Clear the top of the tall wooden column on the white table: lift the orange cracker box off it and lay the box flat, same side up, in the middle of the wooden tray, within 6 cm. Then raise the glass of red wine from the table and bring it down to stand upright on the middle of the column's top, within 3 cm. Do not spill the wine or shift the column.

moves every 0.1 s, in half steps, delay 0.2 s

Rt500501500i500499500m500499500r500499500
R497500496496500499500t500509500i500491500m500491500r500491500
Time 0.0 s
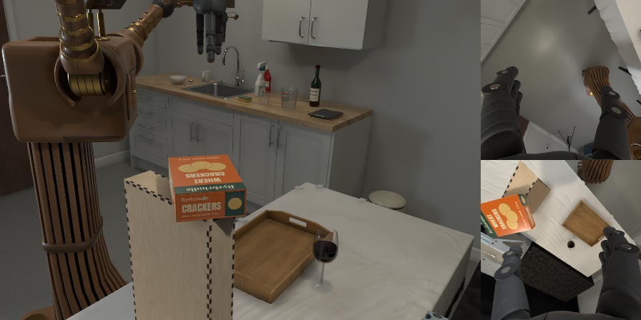C521 R482527508500600500492500600126t500425645i523574647m500574647r477574647e398484513 L476545807500600500508500400126t500576645i523426647m500426647r477426647e414505751

R497502492491500497500t500512500i500488500m500488500r500488500
R496504484481498497500t500511500i500489500m500489500r500489500
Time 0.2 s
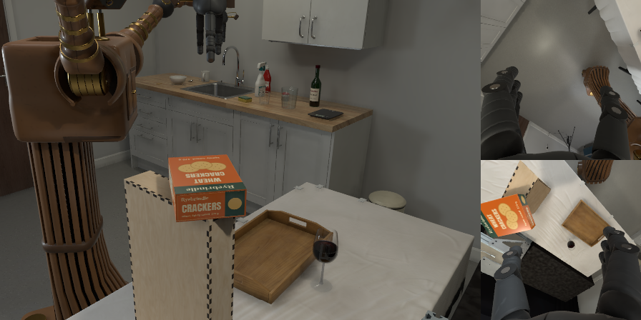C521 R482527508500600500492500600126t500425645i523573647m500573647r477573647e398484513 L476545807500600500508500400126t500576645i523426647m500426647r477426647e414505751

R494506477471498494500t500501500i500501500m500501500r500501500 L498498500
R491508471460498490500t500508502i500497501m500497501r500497501
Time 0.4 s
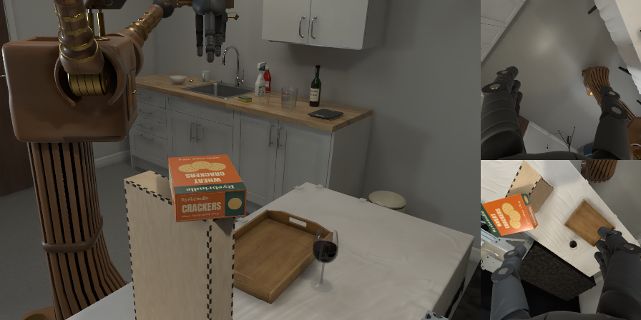C521 R482527507501600496491504600112t500434646i523564647m500564647r477564647e397484513 L476545807500600500508500400126t500576645i523426647m500426647r477426647e414505751

R491508467452496489500t500500499i500498499m500498499r500498499
R491506465450496491500t500502499i500497499m500497499r500497499
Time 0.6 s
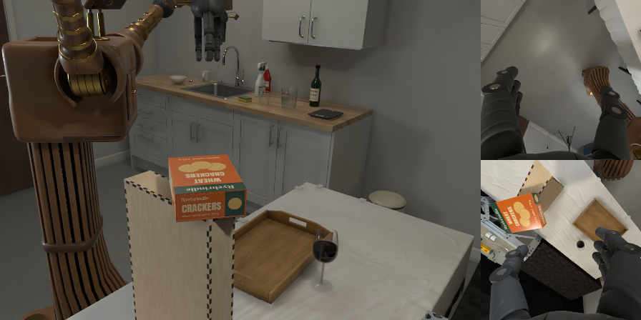C521 R481528504504598483491517598111t500435646i523564647m500564647r477564647e395484513 L476545807500600500508500400126t500576645i523426647m500426647r477426647e414505751

R495504468450496491500t500499499i500501499m500501499r500501499
R500504472448496492500t500511501i500496501m500496501r500496501
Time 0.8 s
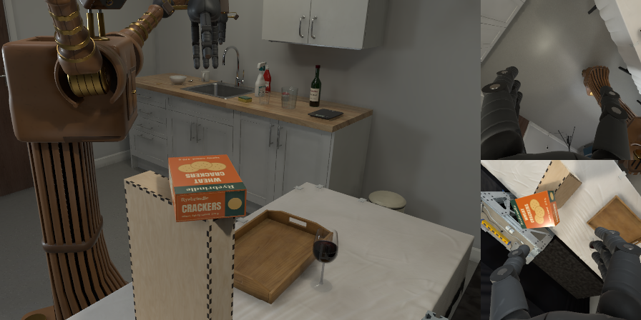C521 R480529499508593465490536593104t500438646i523560647m500560647r477560647e391484512 L476545807500600500508500400126t500576645i523426647m500426647r477426647e414505751

R500502474448496492500t500501499i500499500m500499500r500499500
R503500477448496494500t500505501i500496501m500496501r500496501
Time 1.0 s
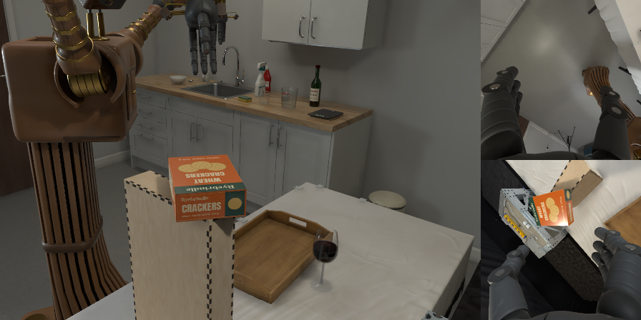C521 R480529496511585448490553584106t500437646i523561647m500561647r477561647e389484512 L476545807500600500508500400126t500576645i523426647m500426647r477426647e414505751

R503500479448498494500t500496499i500501500m500501500r500501500
R503500481448498494500
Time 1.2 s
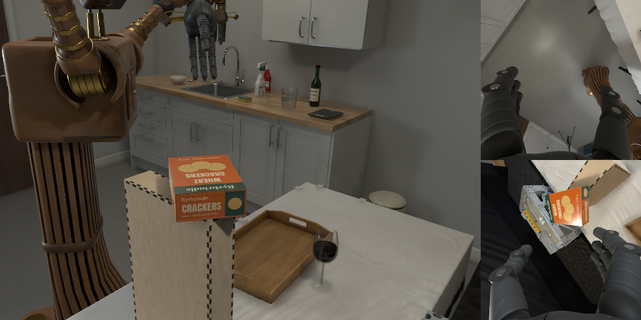C521 R480529493514576436491565576099t500442646i523559647m500559647r477559647e388484512 L476545807500600500508500400126t500576645i523426647m500426647r477426647e414505751

R505498483448496494500i500502499m500502499r500502499
R507498483448496494500
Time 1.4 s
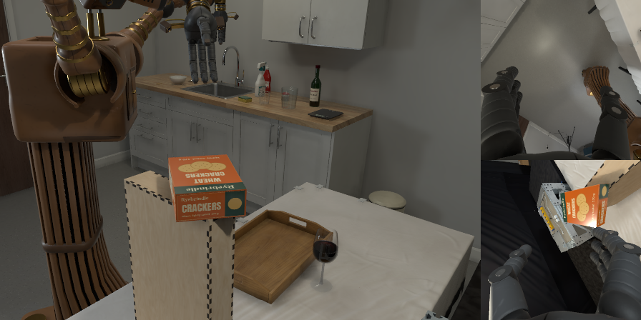C521 R481529490517558420492581558100t500441646i523558647m500558647r477558647e389484512 L476545807500600500508500400126t500576645i523426647m500426647r477426647e414505751

R508500485450498491500
R508498489452498491500
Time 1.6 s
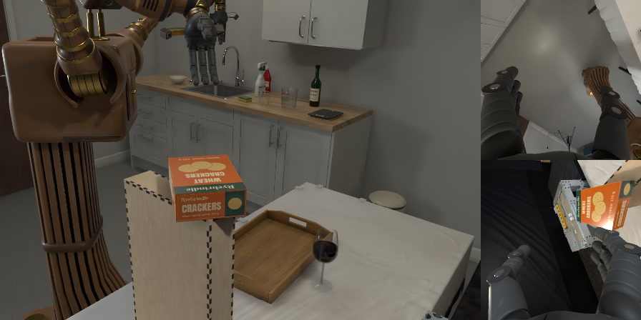C521 R481528488519541411493591541103t500439645i523559647m500559647r477559647e391485511 L476545808500600500508500400126t500576645i523426647m500426647r477426647e414505751

R509498493456498493500
R506498497467498495500
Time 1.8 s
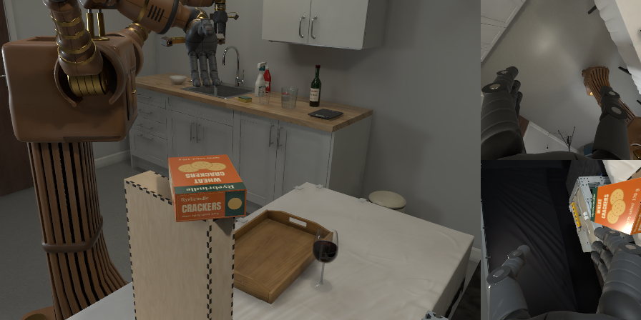C521 R482528486521523405496597523104t500438645i523560646m500560646r477560646e395488508 L476545807500600500508500400126t500576645i523426647m500426647r477426647e414505751

R502500500479500495500
R500500500488500498500
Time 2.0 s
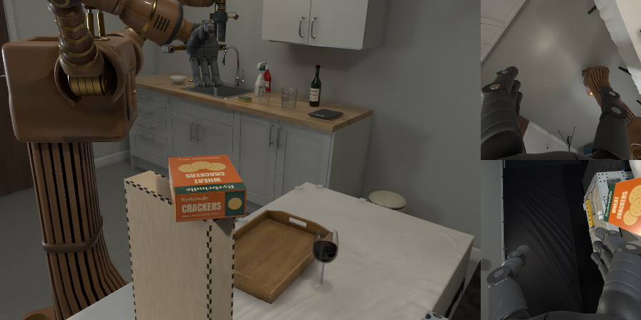C521 R483527486522511403498599511104t500438645i523560646m500560646r477560646e399491505 L476545807500600500508500400126t500576645i523426647m500426647r477426647e414505751

hold
hold
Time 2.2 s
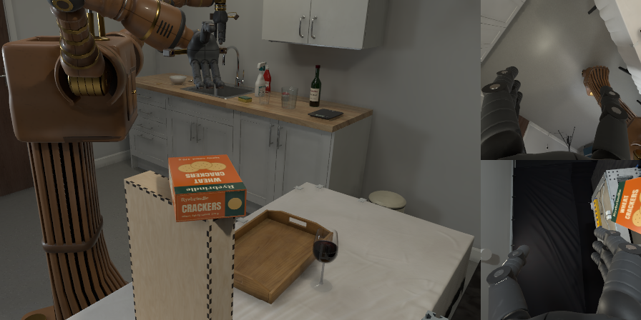C521 R484527486522502403500600502104t500438645i523560646m500560646r477560646e401493504 L476545807500600500508500400126t500576645i523426647m500426647r477426647e414505751

hold
hold
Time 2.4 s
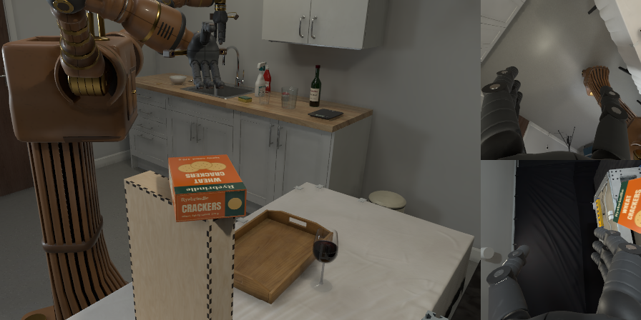C521 R484527486522500403500600500104t500438645i523560646m500560646r477560646e402494503 L476545807500600500508500400126t500576645i523426647m500426647r477426647e414505751

hold
R500498498
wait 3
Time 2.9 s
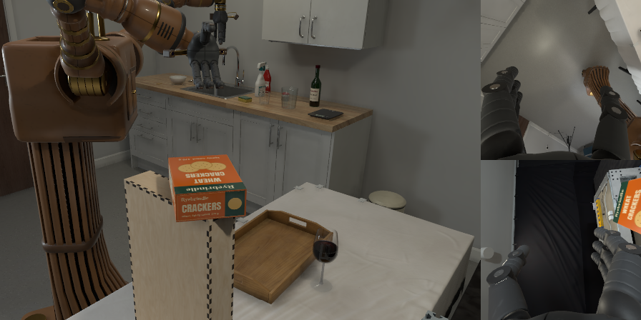C521 R484527485522500403500600500104t500438645i523560646m500560646r477560646e401494503 L476545807500600500508500400126t500576645i523426647m500426647r477426647e414505751

R500502500 L500502500
R500508500e500508502 L500508500e498508500
R500518500e500520502 L498518500e498520500
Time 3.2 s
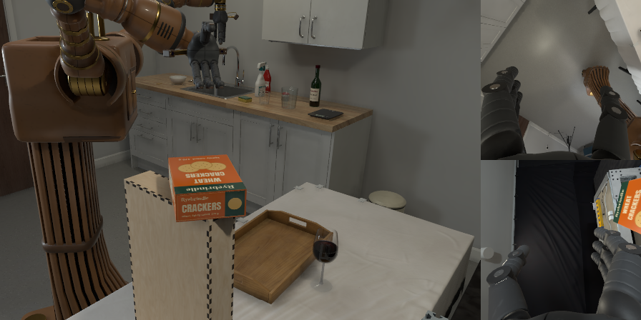C521 R484527485522501403500600500104t500438645i523560646m500560646r477560646e401495503 L476545807500600500508500400126t500576645i523426647m500426647r477426647e414505751

R498528500e498530500 L498528500e500530500
R498536500e500536500 L500536500e500536500
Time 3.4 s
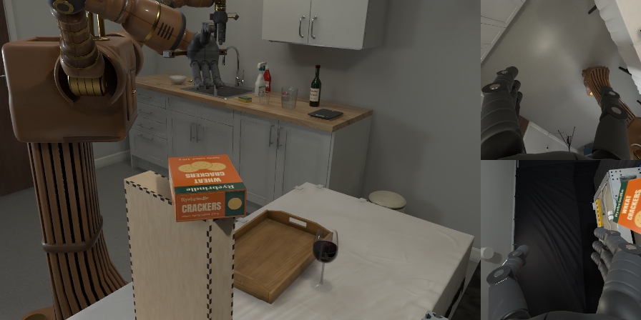C521 R484527485522501403500600500104t500438645i523560646m500560646r477560646e402495503 L476545807500600500508500400126t500576645i523426647m500426647r477426647e414506751

R500544500e504542497 L500544498e496538501
R500552500e506546497 L500552498e492540503
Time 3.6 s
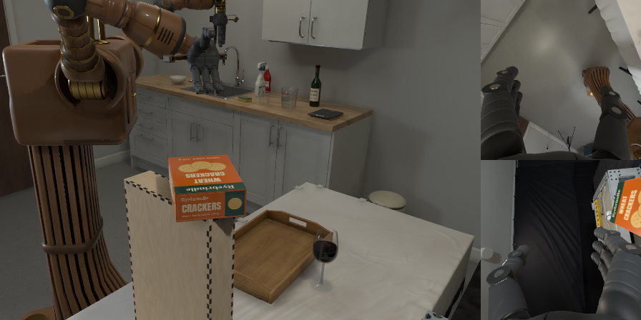C521 R484531485522501403500600500104t500438645i523560646m500560646r477560646e402498503 L476549807500600500508500400126t500576645i523426647m500426647r477426647e413509751

R500546500e504544497 L500546500e496542503
R500538500e500540500 L500538500e500540500
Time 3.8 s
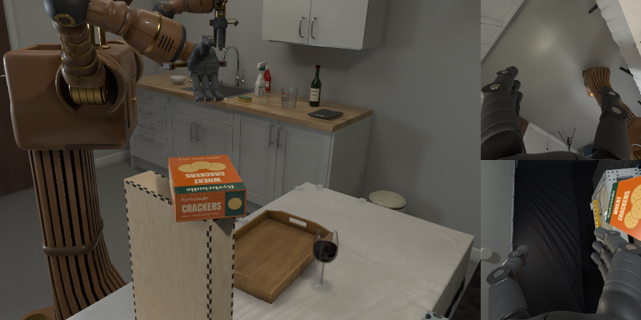C521 R484536485522501403500600500104t500438645i523560646m500560646r477560646e402503502 L476554807500600500508500400126t500576645i523426647m500426647r477426647e413513752

R498536500e500540500 L498536500e500540500
R498540500e500542500 L498540500e500540500
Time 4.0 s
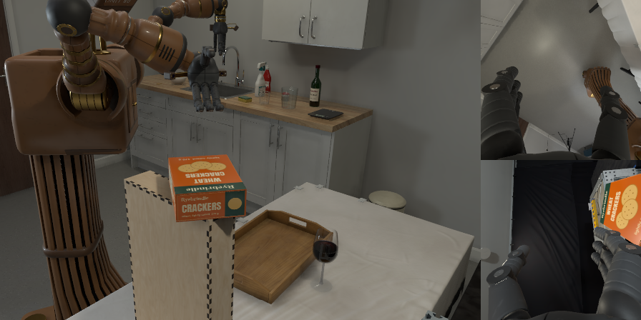C521 R484541485522500403500600500104t500438645i523560646m500560646r477560646e402508502 L476560807500600500508500400126t500576645i523426647m500426647r477426647e413518752

R500542498e502542500 L498540500e500542500
R500540498e500540500 L500538500e500542500
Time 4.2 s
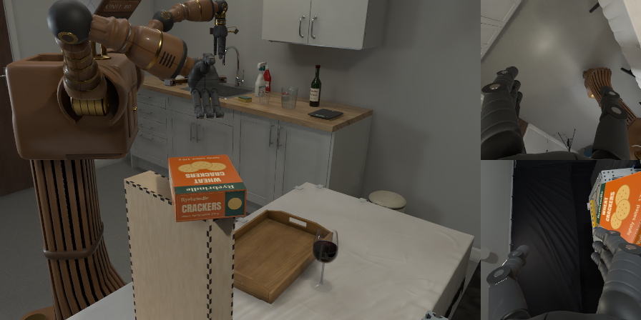C521 R484545486522500403500600500104t500438645i523560646m500560646r477560646e402512502 L476564807500600500508500400126t500576645i523426647m500426647r477426647e413522752

R500540500e500540500 L500540500e500540500
R498538500e500540500 L500540500e500540500
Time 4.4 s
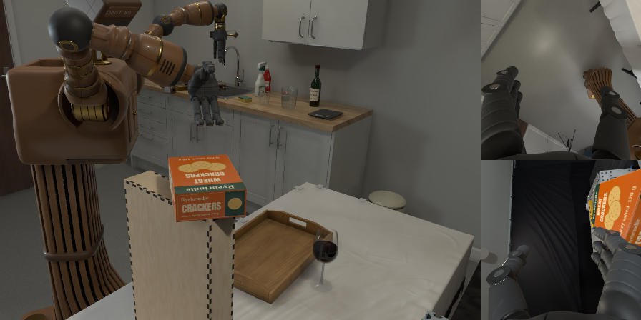C521 R484550485522500403500600500104t500438645i523560646m500560646r477560646e402517502 L476568807500600500508500400126t500576645i523426647m500426647r477426647e413526752

R498538500e500538500 L498538500e500540500
R498536500e500538502 L498536500e500540500
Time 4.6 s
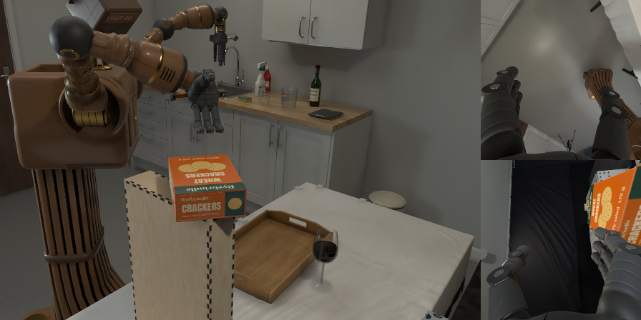C521 R484555485522501403500600500104t500438645i523560646m500560646r477560646e402521502 L476573807500600500508500400126t500576645i523426647m500426647r477426647e413531752

R500540500e500540502 L500538500e500540500
R500538500e500540500 L500538498e500540500
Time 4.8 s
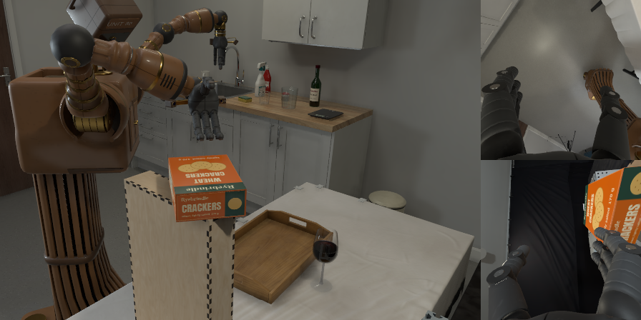C521 R484559485522500403500600500104t500438645i523560646m500560646r477560646e402526502 L476577807500600500508500400126t500576645i523426647m500426647r477426647e413535752

R500540500e500540500 L500540498e500540500
R500540500e500540500 L500540500e500540500
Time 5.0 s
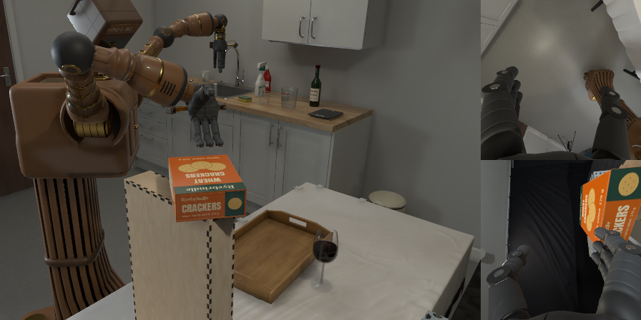C521 R484563485522500403500600500104t500438645i523560646m500560646r477560646e402530502 L476581807500600500508500400126t500576645i523426647m500426647r477426647e413540752

R498538500e500540500 L498538500e502540500
R498540500e500540500 L498540500e500540500
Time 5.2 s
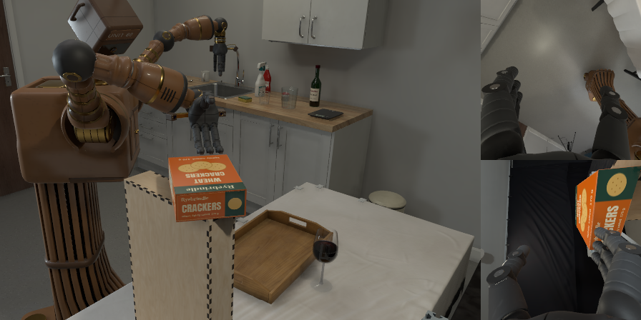C521 R484568485522500403500600500104t500438645i523560646m500560646r477560646e402534502 L476586807500600500508500400126t500576645i523426647m500426647r477426647e413544752

R500538500e500540500 L500538500e500540500
R500538498e500540500 L500538500e500540500
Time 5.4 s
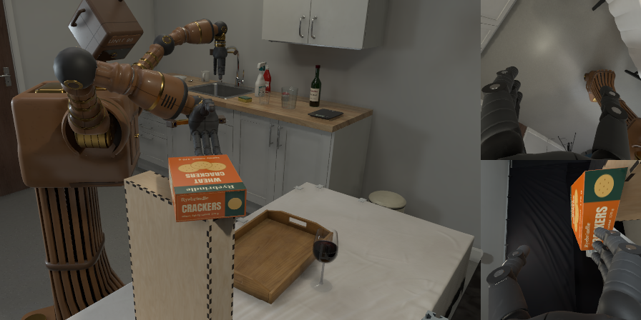C521 R484572485522500403500600500104t500438645i523560646m500560646r477560646e402539502 L476590807500600500508500400126t500576645i523426647m500426647r477426647e413548752

R500538498e500540500 L500538500e500540500
R500540500e500540500 L498540500e500540500
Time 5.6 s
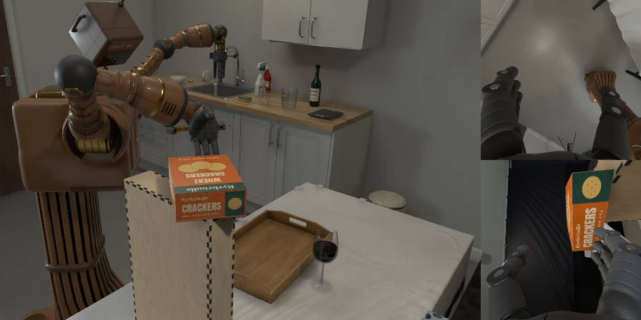C521 R484576486522501403500600500104t500438645i523560646m500560646r477560646e402543502 L476595807500600500508500400126t500576645i523426647m500426647r477426647e413553752

R498540500e500540502 L498540500e500540500
R498534500e498538502 L500536500e502540498
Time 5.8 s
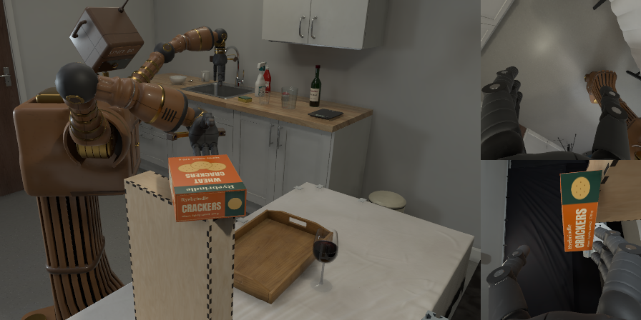C521 R484580485522501403500600500104t500438645i523560646m500560646r477560646e402548502 L476598807500600500508500400126t500576645i523426647m500426647r477426647e413557752

R500526500e495532505 L500526500e508540497
R498516500e497522505 L498516498e506528497
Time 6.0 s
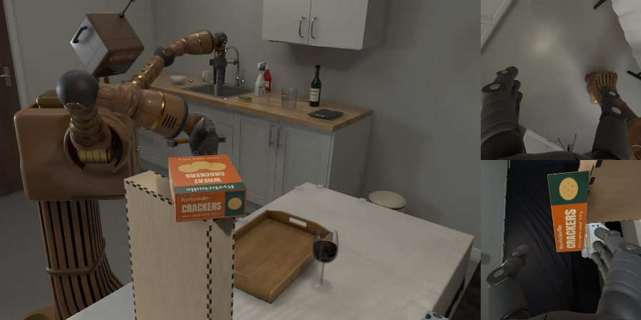C521 R484585485522500403500600500104t500438645i523560646m500560646r477560646e402552502 L476603807500600500508500400126t500576645i523426647m500426647r477426647e413562752

R498508500 Le502512498
R500502500
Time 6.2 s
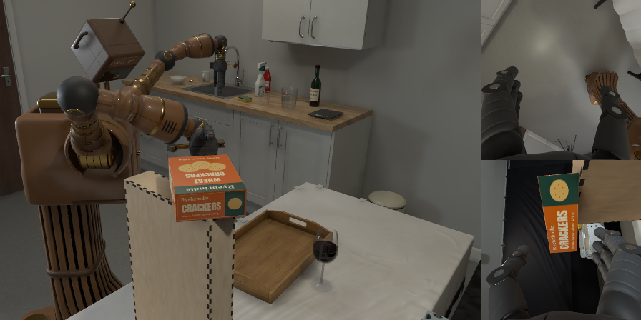C521 R484588485522500403500600500104t500438645i523560646m500560646r477560646e401556503 L476606807500600500508500400126t500576645i523426647m500426647r477426647e413566751

hold
hold
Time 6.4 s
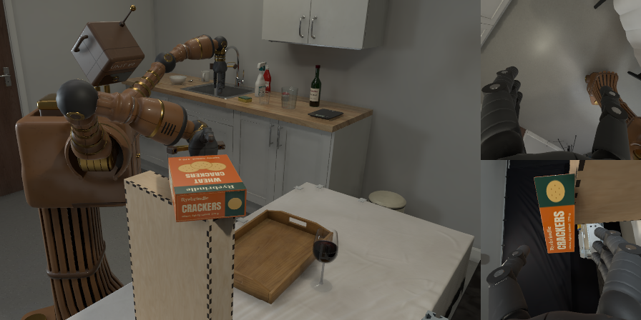C521 R483589485522500403500600500104t500438645i523560646m500560646r477560646e401557503 L476607807500600500508500400126t500576645i523426647m500426647r477426647e414568751

R504502487t500504500i500497500m500497500r500497500
R508502471t500512500i500488500m500488500r500488500
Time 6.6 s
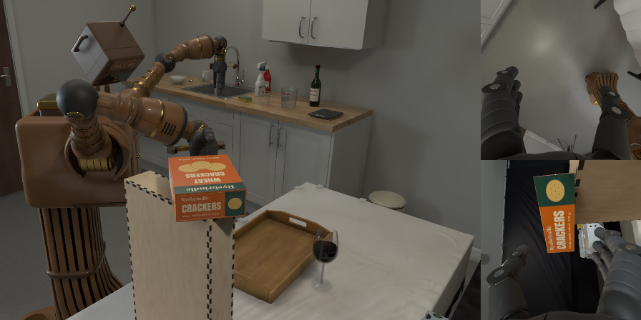C521 R484589485522500403500600500104t500438645i523560646m500560646r477560646e401557503 L476607807500600500508500400126t500576645i523426647m500426647r477426647e413567751

R512502450t500505501i500498501m500498501r500498501
R514502435t500511501i500495501m500495501r500495501
